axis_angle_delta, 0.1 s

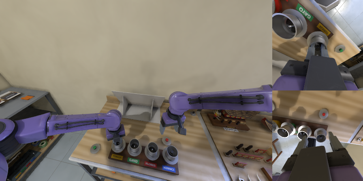R 391 -242 245, 0 0 -100, 0 -100 0, 74. L 434 43 138, 0 0 -100, -13 99 0, 21. Base. Camera 137 -16 714, 80 -14 -58, -18 -98 0

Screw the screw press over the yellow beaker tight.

right position: 0.0 0.0 0.0
left position: 0.0 0.0 0.0; rotation: 0.01 0.00 1.00 38.5
base: 0.0 0.0 0.0
